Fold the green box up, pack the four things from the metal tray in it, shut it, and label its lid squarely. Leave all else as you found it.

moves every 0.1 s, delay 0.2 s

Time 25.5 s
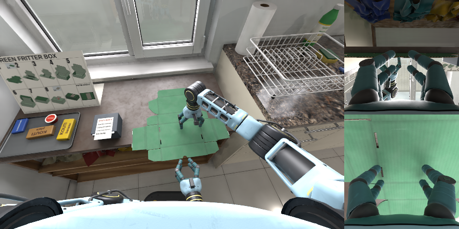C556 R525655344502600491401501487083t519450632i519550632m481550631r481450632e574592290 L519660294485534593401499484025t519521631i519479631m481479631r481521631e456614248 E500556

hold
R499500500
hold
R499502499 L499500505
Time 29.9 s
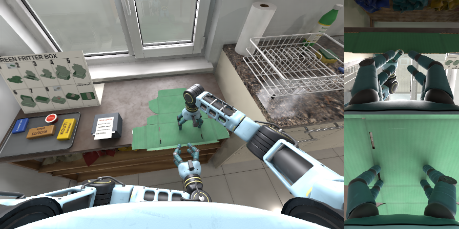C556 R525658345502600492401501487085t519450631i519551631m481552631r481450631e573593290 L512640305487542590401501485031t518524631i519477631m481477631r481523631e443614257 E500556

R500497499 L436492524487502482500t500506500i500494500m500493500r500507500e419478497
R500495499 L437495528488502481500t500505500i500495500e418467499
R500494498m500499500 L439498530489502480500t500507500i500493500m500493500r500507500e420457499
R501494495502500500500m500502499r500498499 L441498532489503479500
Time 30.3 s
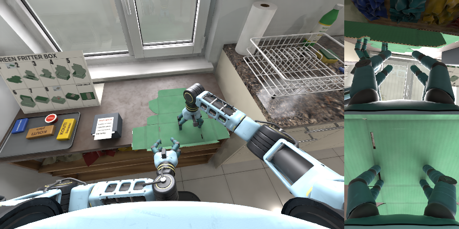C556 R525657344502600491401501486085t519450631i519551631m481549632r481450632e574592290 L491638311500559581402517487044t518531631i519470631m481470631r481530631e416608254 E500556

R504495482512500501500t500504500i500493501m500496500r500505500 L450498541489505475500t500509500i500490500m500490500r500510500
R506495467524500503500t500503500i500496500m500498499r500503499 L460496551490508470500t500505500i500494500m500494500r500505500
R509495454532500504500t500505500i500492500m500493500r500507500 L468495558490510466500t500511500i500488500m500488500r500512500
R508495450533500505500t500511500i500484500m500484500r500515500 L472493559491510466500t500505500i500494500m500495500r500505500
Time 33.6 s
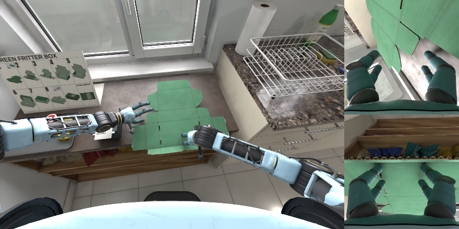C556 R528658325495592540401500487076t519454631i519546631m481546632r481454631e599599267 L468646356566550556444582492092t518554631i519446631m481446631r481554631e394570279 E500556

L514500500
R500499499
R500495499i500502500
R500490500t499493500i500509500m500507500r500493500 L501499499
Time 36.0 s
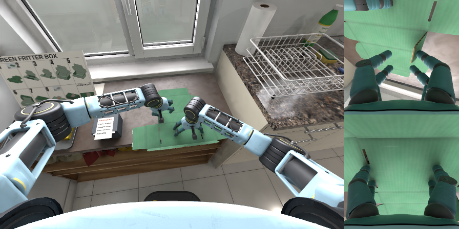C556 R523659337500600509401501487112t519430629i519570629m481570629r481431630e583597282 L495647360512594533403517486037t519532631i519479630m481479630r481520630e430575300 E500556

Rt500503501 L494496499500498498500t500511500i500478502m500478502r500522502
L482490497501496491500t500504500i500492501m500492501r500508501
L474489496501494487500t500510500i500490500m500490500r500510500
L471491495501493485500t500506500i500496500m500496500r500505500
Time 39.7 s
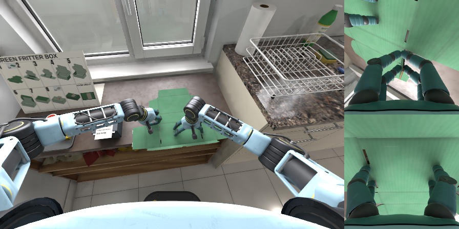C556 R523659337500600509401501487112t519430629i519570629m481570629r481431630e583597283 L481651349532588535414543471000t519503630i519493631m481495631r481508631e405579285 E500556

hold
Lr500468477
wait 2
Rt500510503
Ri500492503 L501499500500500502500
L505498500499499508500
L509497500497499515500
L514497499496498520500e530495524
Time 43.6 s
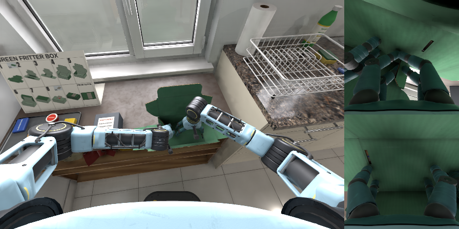C556 R527656337497599510402499482096t519442633i519554634m481551635r481449635e591596281 L494656334504583556409526468000t518499627i519490630m481494632r481507629e422587290 E500556

R499502501500501500500t500487495i500522495m500513495r500487495 L501501501500500500500
Rt500492496i500520497m500520498r500480498
Rt500495497i500516498m500519499r500481499
Rt500506499i500486496m500492497r500508497
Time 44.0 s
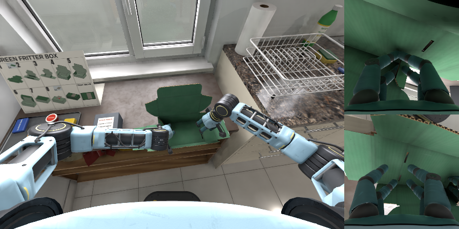C556 R541651337485598512408490463044t519462634i519523634m481520633r481480632e603591275 L493656334504583556409526468000t518499627i519490630m481494632r481507629e420587290 E500556

Rt500515499i500468492m500472492r500527492 L499502498r500470480
Rt500498500i500503500m500504500r500495500
R503499499500499501500t500493500i500520501m500520501r500480501 L500504498
R512497499501495502500t500479499i500537502m500536502r500464502 L500508498500501501500
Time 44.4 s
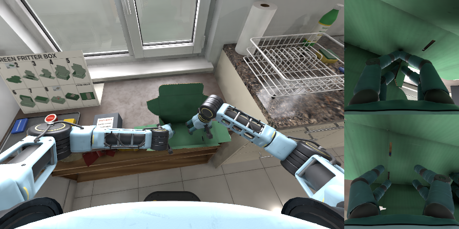C556 R533653336492599512404495473043t519463631i519522629m481522629r481478629e596594278 L494656334504583556409526468000t518501629i519491630m481494632r481506629e420587289 E500556

R521494499502491504500t500501499i500510500m500510500r500490500 L500512497500501502500
R528493499503488505500t500495499i500510499m500510499r500490499 L500516496
R535493500503485507500t500508500i500492500m500497500r500504500 L501518496500501502500t501482489
R549491501503479510500t500505500i500497500m500496500r500505500
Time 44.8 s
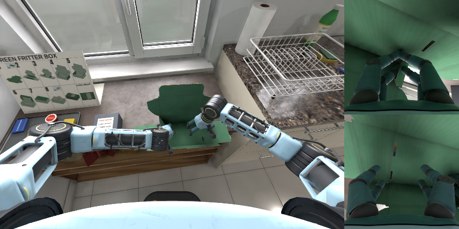C556 R537652336488598513406493467080t519452631i519548632m481547632r481453631e602592275 L494656334503582557408525469000t517500628i519491630m481494632r481506629e421588289 E500556

R561491505504473512500t500512500i500489500m500489500r500512500
R560493512507468513500t500512500i500490500m500489500r500511500 L500518497498501502500
R549498522510465512500t500512500i500489500m500489500r500512500
R529505532512463511500t500505500i500490500m500490500r500505500
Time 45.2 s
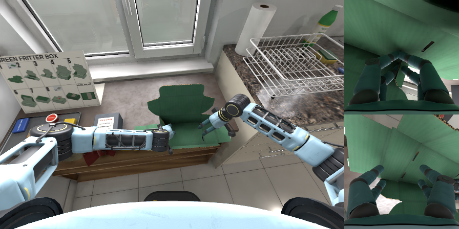C556 R551649336476596512416485447069t519458631i519543632m481544631r481457631e612586270 L494656335504582558408526469000t517500628i519491630m481494632r481506629e421588290 E500556

R510509539514464509500t500505500i500495500m500495500r500505500
R492512539514467508500t500504500i500494500m500495500r500505500
R479512533512473506500t500504499i500494499m500495499r500506499
R467510520508483503500t500501500i500498500m500498500r500502500
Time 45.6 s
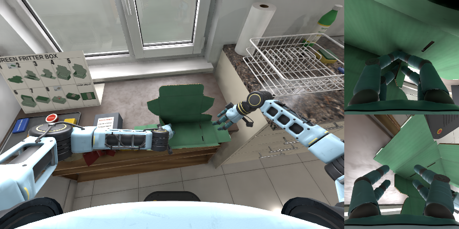C556 R563650347456589509453485413047t519469631i519532632m481532631r481467631e610585273 L494656335504582557408526470000t517500628i519491630m481494632r481506629e420588290 E500556

R464507505503495499500t500504500i500493499m500493499r500506499
R473503489496511495500t500500501i500498500m500499500r500501500
R485500478490523492500t500505500i500494500m500495500r500505500
R491498473487531490500t500505500i500495500m500495500r500504500
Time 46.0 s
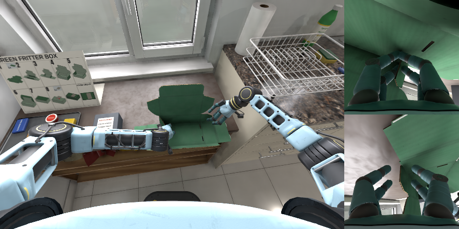C556 R554652352451587508470491405040t519472631i519528631m481529631r481471631e604588278 L494656335504582557408526470000t517500628i519491630m481493632r481506629e421588290 E500556

R490498474487533489500t500501500i500495500r500504500
R485499476488535490500i500495500m500495500r500505500
R480499479490535491500i500495500m500495500r500504500
R475499483491536492500m500495500r500504500
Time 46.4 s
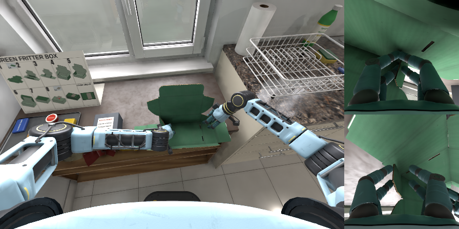C556 R549652344466593510437485424030t519475631i519521631m481523631r481476631e607588274 L494656335504582557408526470000t517500628i519491630m481494632r481506629e421588290 E500556

R471499487491536494500t500506499i500493498m500494498r500507498
R467500492492535496500t500515495i500481491m500482492r500521492
R465500497494531497500t500523491i500470483m500471484r500532484
R464501503497523496500t500520492i500473484m500473485r500531484
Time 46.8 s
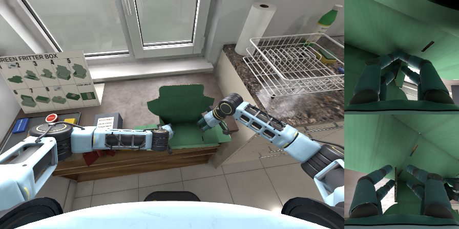C556 R542651338478597512412486454026t519475631i519517631m481518631r481478631e605590275 L494656335504582557408526470000t517500628i519491630m481494632r481506629e421588290 E500556

R467501507498515495500t500513495i500483491m500480490r500524488
R475500505t500507498i500491497m500485493r500521491
Rt500504499i500495499m500490495r500519493
Rt500494504i500517507m500514504r500500502
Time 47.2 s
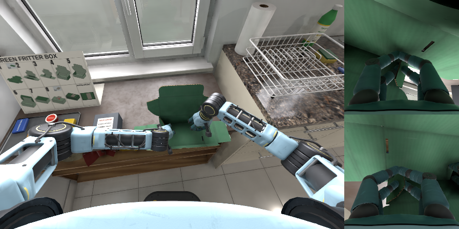C556 R531652339489599512401491487000t519489627i519500623m481505627r481484629e592595280 L493656335504582557408525469000t517500628i519491630m481494632r481506629e420588290 E500556

Rm500517505r500502502
Rm500518505r500504501
Rm500508502
Rm500501500r500503500
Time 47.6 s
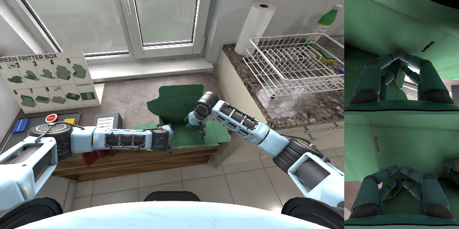C556 R528651339490599512401491487011t519484630i519512630m481515631r481482631e592595281 L494656335504582557408526470000t517500628i519491630m481493632r481506629e421588290 E500556

R501502502m500497499
R501503503
R502503503
Rr500501499
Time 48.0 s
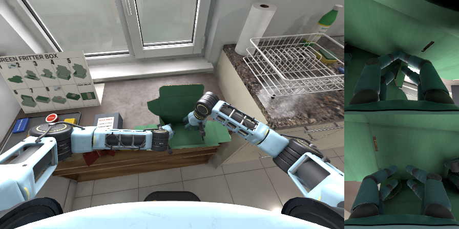C556 R528652339489599512401491486017t519483631i519516631m481519631r481484632e592595281 L494656335504582557408526470000t517500628i519491630m481493632r481506629e421588290 E500556

Rm500499500r500500499
hold
Rr500499500
Rr500499500
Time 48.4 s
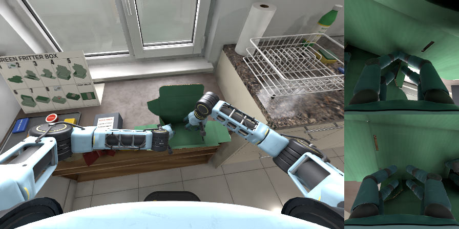C556 R528652340489599512401491486017t519483631i519516631m481518631r481485631e592595281 L494656335504582557408526470000t517500628i519491630m481493632r481506629e421588290 E500556

R501494499500501500500r500498500
R505472494500504500500
R511457487500510501500t500497500i500503500m500502500r500495500
R522463480499522502500
R531481475498532502500t500495500i500505500m500505500r500494500
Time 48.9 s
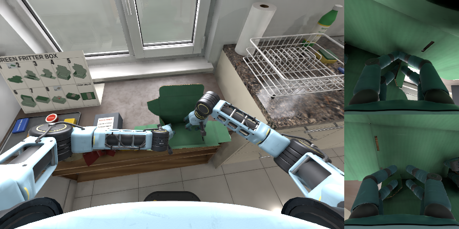C556 R529647338489599513401490489017t519483631i519516631m481517631r481483631e595594280 L494656335504582557408526470000t517500628i519491630m481493632r481506629e421588290 E500556

R537495473498539502500i500504500r500497500
R539501473498541502500t500495500i500505500m500505500r500496500
R539503473498542503500i500504500
R538505473498541503500t500495500i500505500m500505500r500496500
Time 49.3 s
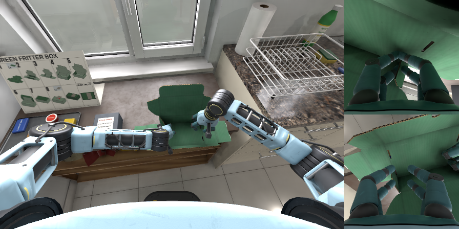C556 R539639330492598516404488525026t519478631i519521631m481521631r481478631e605593271 L494656335504582557408526470000t517500628i519491630m481493632r481506629e421588290 E500556

R537510474498540502500t500497500
R532516478498535502500
R521526487499523501500
R509530499499507500500t500501500i500498500m500498500r500502500
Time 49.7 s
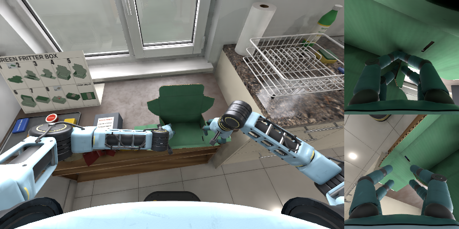C556 R553641321496598517428485567036t519474631i519526631m481526631r481474631e613591259 L494656335504582557408526470000t517500628i519491630m481493632r481506629e421588290 E500556

R498522516500490497500t500507499i500489498m500489498r500511498
R491509530500476495500t500505500i500495500m500495500r500505500
R484500535501466494500t499500500i500496500m500495500r500505500
R477497533501460493500t500503499i500496499m500496499r500504499
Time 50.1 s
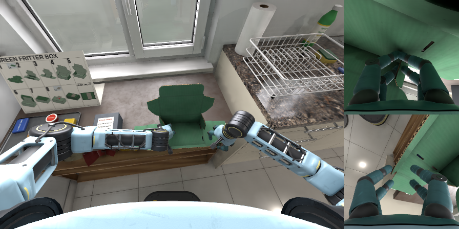C556 R556649321498599517432487572029t519476631i519522630m481522631r481478630e611593259 L494656335504582557408526470000t517500628i519491630m481493632r481506629e421588290 E500556

R470497525501458493500t500511496i500484494m500484494r500516494
R466498517501457493500t500515495i500481492m500481492r500519492
R463500508501459493500t500519492i500475487m500475487r500525487
R463501500501463494500i500483490m500482490r500517490
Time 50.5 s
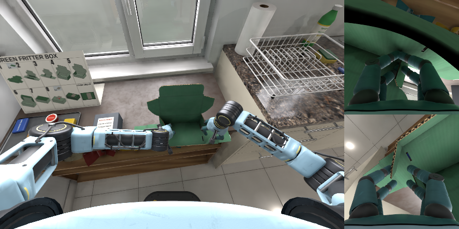C556 R547649331498599517406493533015t519482629i519513628m481513628r481487628e604594270 L494656335504582557408526470000t517500628i519491630m481493632r481506629e421588290 E500556

R463502491501471495500t500512496i500487494m500484492r500516492
R467502487501480497500t500506499i500496500m500493498r500507498
R478502490t500503501i500500502m500498501r500503501
R488501495i500501501m500499501r500501501
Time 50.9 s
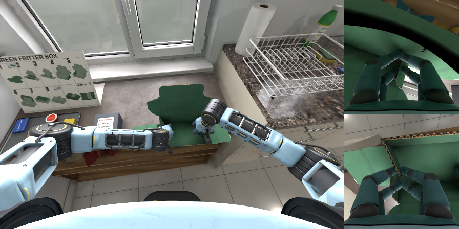C556 R536649331499599517400500495000t518488627i519503624m481505625r481495625e599594275 L494656335504582557408526470000t517500628i519491630m481494632r481506629e421588290 E500556

Rt501504500i500501501m500500501r500500501
Rt501503499i500504501m500502501r500497501
Rt500501500i500505502m500504502r500495502
Rt500500499i500506502m500506502r500494502
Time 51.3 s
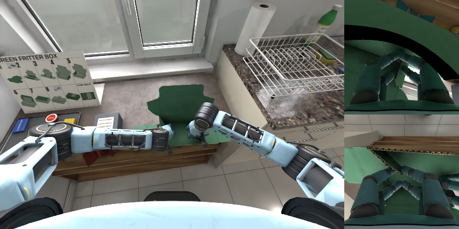C556 R530649328499598518401502485006t518485630i519506627m481507628r481493628e596596276 L494656335504582557408526470000t517500628i519491630m481493632r481506629e421588290 E500556

R501499501t500501501i500503502m500504502r500497502
R506480503t500498501i500506502m500507502r500494502
R513457505501500500500t500496502i500507502m500507502r500493502
R534455504504500501500t500495501m500506501
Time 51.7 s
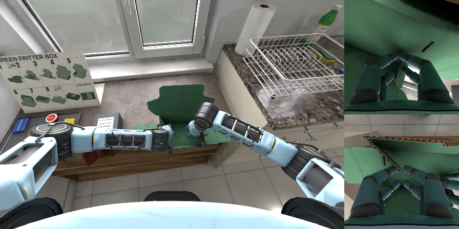C556 R530649328499598518401501486011t519485630i519512630m481512630r481488630e597595277 L494656335504582557408526470000t517500628i519491630m481493632r481506629e421588290 E500556

R557471501506500501500i500505500m500505500r500495500
R576490498509500501500i500504500r500496500
R584502494512500501500m500503500
R578517484519501502500
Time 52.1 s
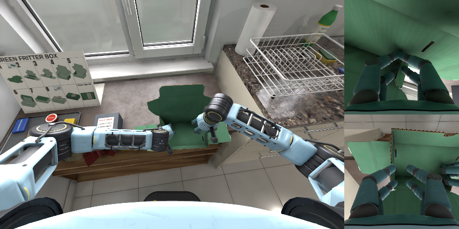C556 R540636329498598522401501486021t518480632i519518631m481518631r481482631e606590274 L494656335504582557408526470000t517500628i519491630m481493632r481506629e421588290 E500556

R567532472526501503500
R549540464529500504500
R533543461529498504500
R521544464528498505500 L500518497
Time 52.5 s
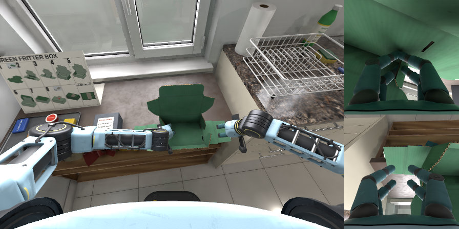C556 R566640325496591542401501488025t519480632i519520631m481521631r481480631e626572253 L494656335504582557408526470000t517500628i519491630m481493632r481506629e420588290 E500556

R512550474530498505500
R506554484534498506500
R497552500533498506500e472567476
R491544516530499505500e464569486
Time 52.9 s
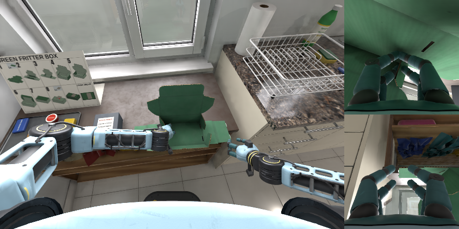C556 R577657314491567574401501488025t519480632i519521631m481521631r481479631e627570241 L494656335504582557408526470000t517500628i519491630m481493632r481506629e421588290 E500556

R486531532524499504500
R485520541518500503500
R488510535511500502500
R493505522
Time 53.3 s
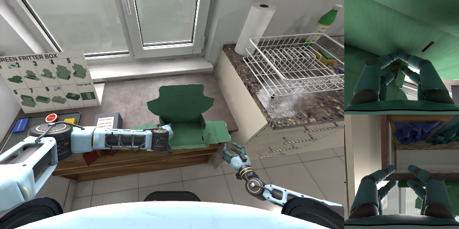C556 R575669321487537592401500486025t519480632i519521631m481521631r481479631e616591238 L494656335504582557408526470000t517500628i519491630m481494632r481506629e420588290 E500556

hold
hold
hold
hold
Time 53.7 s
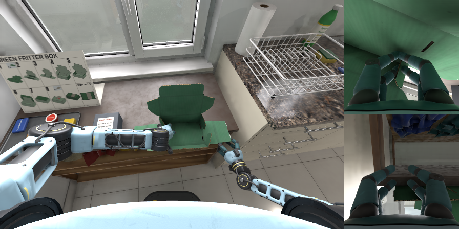C556 R573671327487531594401500486025t518480632i519521631m481521631r481479631e613595240 L494656335504582557408526470000t517500628i519491630m481494632r481506629e420588290 E500556

hold
hold
R499501502
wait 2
R499501501
hold
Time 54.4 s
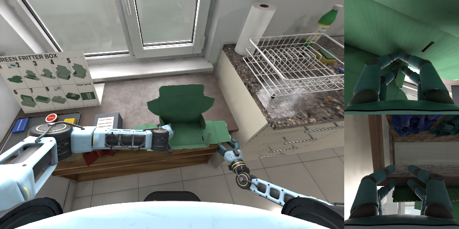C556 R572671328487531594401500486025t519480632i519521631m481521631r481479631e612595240 L494656335504582557408526470000t517500628i519491630m481493632r481506629e420588290 E500556

R500501501
Rt500498499i500502500m500501500r500498500 Lt502483490i500533479r500471481
R501493498498502500500t500497499i500503500m500503500r500497500 Lt502487493i500528484m500529481r500476486
R501482493495504500500t500498500i500502500m500502500r500498500 Lt502489495i500524488m500525485r500480490
R501472490492506500500t500493500i500507500m500507500r500493500 Lt502491496i500521490m500522487r500483491
